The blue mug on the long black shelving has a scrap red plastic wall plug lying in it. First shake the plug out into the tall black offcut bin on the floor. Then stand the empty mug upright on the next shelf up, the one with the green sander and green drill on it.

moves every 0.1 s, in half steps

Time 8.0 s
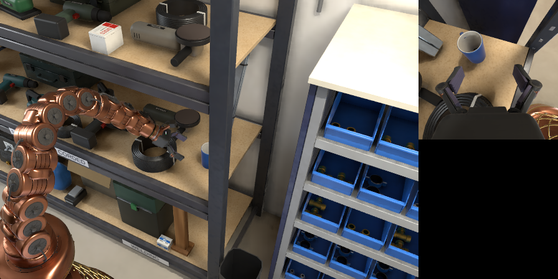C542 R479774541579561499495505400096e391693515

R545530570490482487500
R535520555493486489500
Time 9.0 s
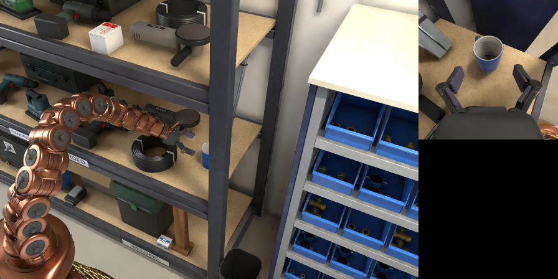C542 R487779552583556503504500400096e398704522

R538524503
R546530506
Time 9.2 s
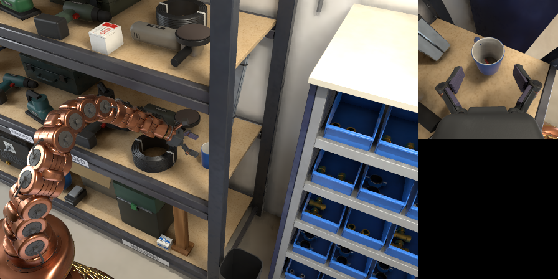C542 R492782552583556503503500400096e402706522

R550534504
R550534502500498498500
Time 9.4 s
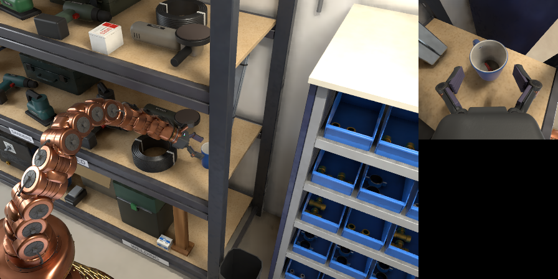C542 R496785553583556503503500400096e408710523

R546530502
R540526503
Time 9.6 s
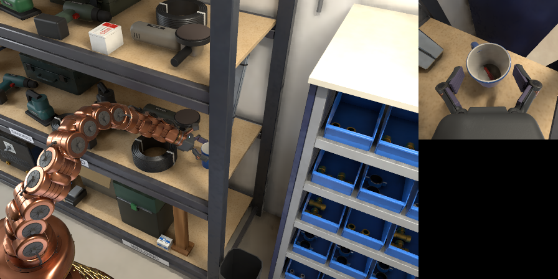C542 R502789553583556503504500400096e413714522

R530518502
R520512501
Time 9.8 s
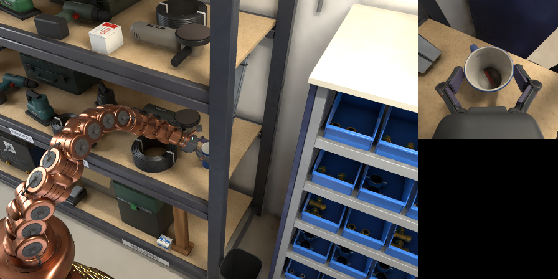C542 R505790553583555503504500400096e416717522

R510508501
hold
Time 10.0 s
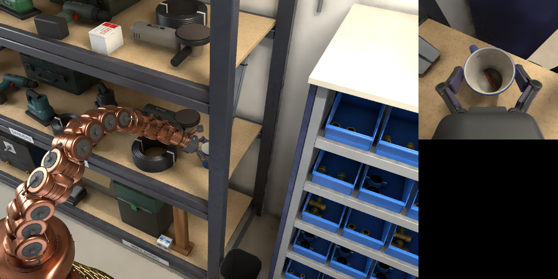C542 R506791553583555503504500400096e417718522

hold
R500498500500500500472
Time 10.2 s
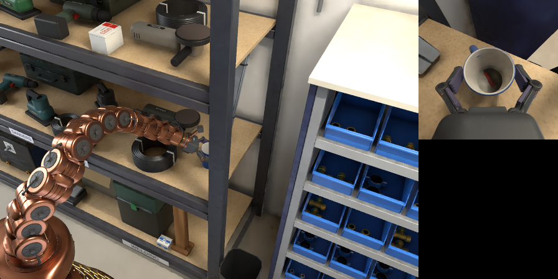C542 R506791553583555503504500400096e417718522

R500500500
hold
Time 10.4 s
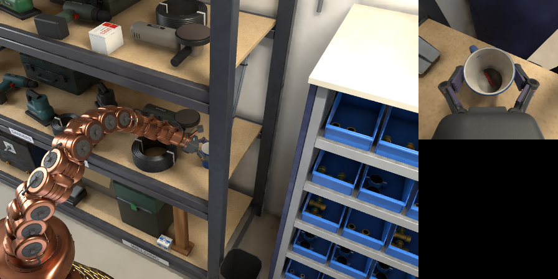C542 R506791553583555503504500400088e417718522

hold
hold
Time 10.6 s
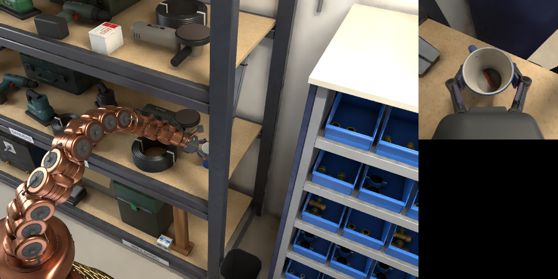C542 R506791553583555503504500400078e417718522

hold
hold
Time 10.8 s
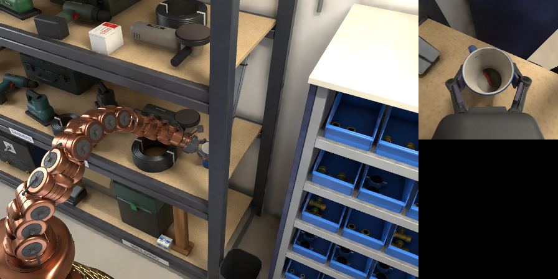C542 R506791553583555503504500400078e417718522

hold
hold
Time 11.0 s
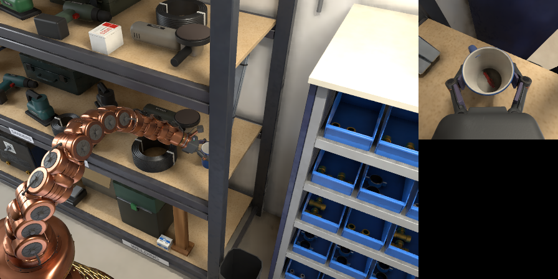C542 R506791553583555503504500400077e417718522

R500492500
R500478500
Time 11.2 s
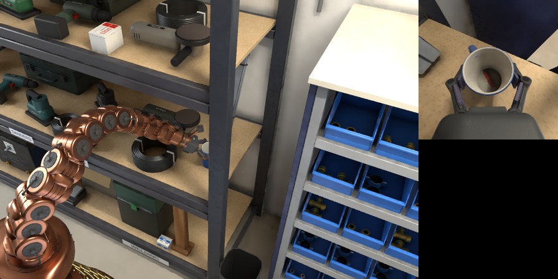C542 R506790553583555503504500400077e417717522

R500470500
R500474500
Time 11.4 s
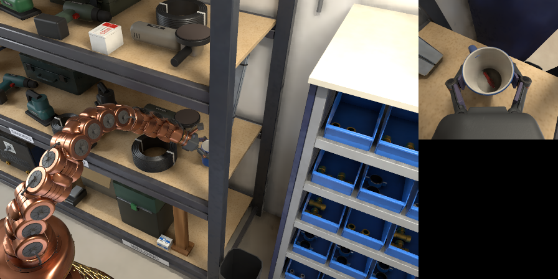C542 R506787553583555503504500400077e417715521

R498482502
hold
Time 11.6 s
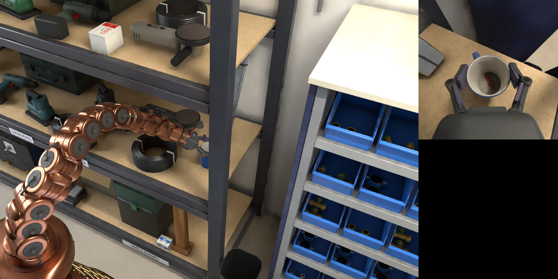C542 R506785553583555503504500400079e416714521

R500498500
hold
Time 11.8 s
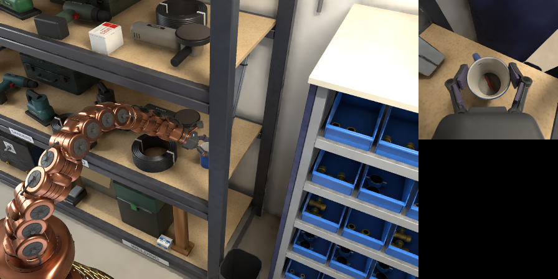C542 R506786553583555503504500400079e416714521

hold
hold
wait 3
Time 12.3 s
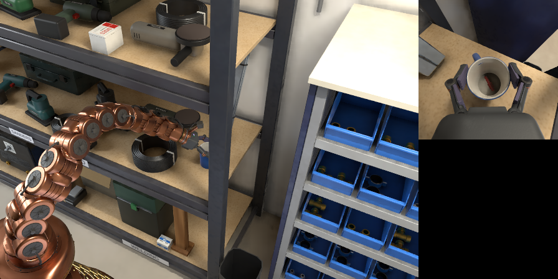C542 R506786553583555503504500400079e416714521

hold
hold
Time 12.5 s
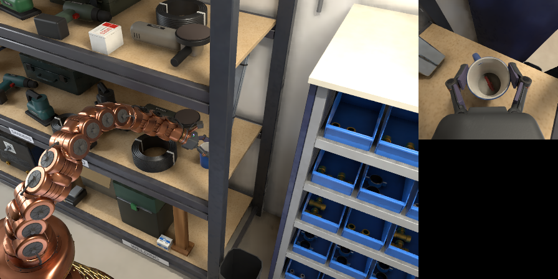C542 R506786553583555503504500400078e416714521

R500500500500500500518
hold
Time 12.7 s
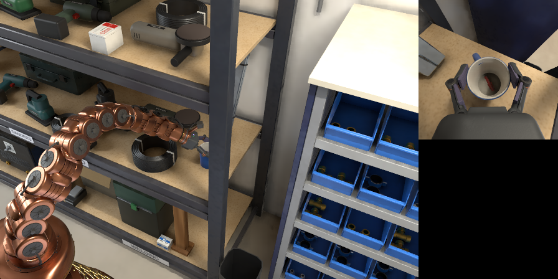C542 R506786553583555503504500400078e416714521

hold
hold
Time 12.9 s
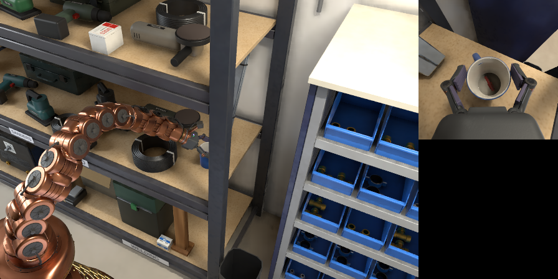C542 R506786553583555503504500400091e416714521

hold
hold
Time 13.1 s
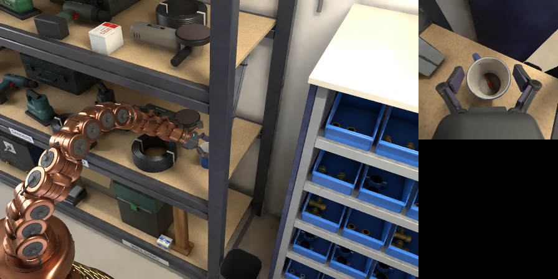C542 R506786553583555503504500400096e416714521

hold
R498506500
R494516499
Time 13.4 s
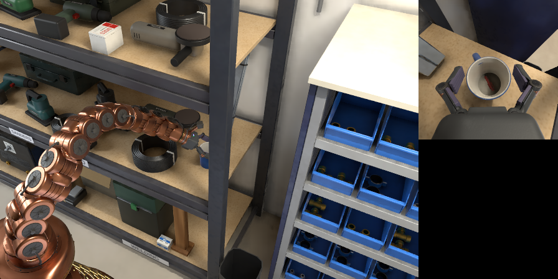C542 R506786553583555503504500400096e416714521

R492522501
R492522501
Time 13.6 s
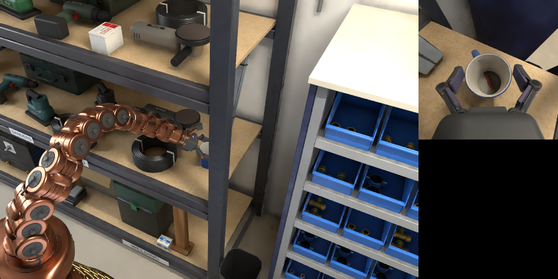C542 R505788553583555503504500400096e416716522

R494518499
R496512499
